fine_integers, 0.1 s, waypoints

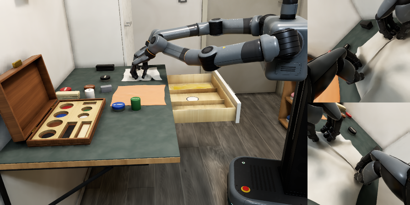R 803 -207 816, 4 1 -100, 90 43 4, 6, tips 17 37 122, 25 60 124, 6 60 124, -13 56 121. L 762 -49 817, 4 1 -100, -100 -9 -4, 19, tips 17 -29 123, 25 -65 125, 6 -65 125, -14 -65 121. Base. Camera 309 1309 1296, 24 -88 -41, -97 -25 -4
80349,-20684,81639,16640,26298,511,626,1730,3724,12244,2470,6021,12426,560,5979,12409,-1340,5623,12080,76171,-4918,81727,-22900,20972,-402,1939,1695,-2935,12348,2518,-6536,12453,560,-6512,12499,-1418,-6488,12067,0,0,0

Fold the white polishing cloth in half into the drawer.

80360,-20699,81537,16681,26356,304,0,1930,5536,11538,2369,4852,12018,560,5315,12198,-1357,5608,12080,76125,-4901,81480,-22898,20978,-373,1063,1698,-3282,12346,2519,-6146,12454,560,-5954,12398,-1419,-6092,12067,-3,0,-2
